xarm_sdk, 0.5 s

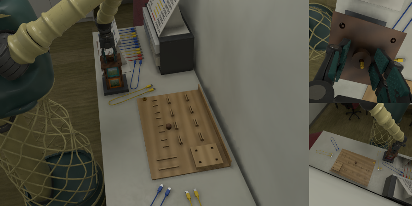R 491 148 1037, 1 0 -100, 99 -12 1, 46. Base. Camera 367 -1327 2068, 17 70 -70, 96 -29 -5
arm.set_servo_cartesian([491.0, 147.9, 1037.3, 179.7, 0.2, 83.3])
arm.set_gripper_position(350)
base.move(0.0, 0.0, 0.0)

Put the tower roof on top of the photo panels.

arm.set_servo_cartesian([491.4, 146.7, 1069.0, 179.8, 0.2, 83.3])
arm.set_gripper_position(348)
base.move(0.1, 0.0, 0.0)
